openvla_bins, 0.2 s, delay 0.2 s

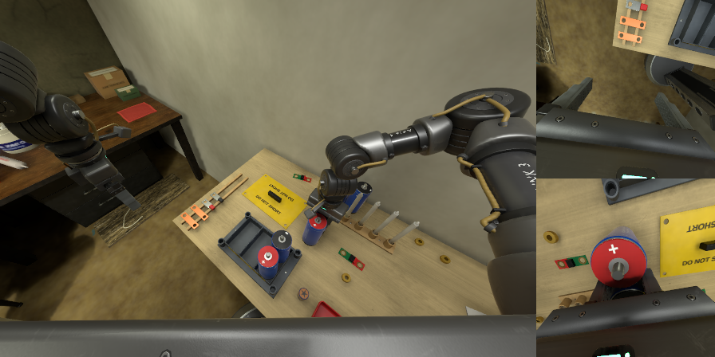R 181 144 625, 0 65 76, -78 -48 41, 43. L -373 35 463, 0 65 76, 76 50 -43, 110. Base. Camera 677, 0 -65 -76

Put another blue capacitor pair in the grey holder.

114 114 105 128 161 167 76 128 128 128 128 128 128 255 128 128 128
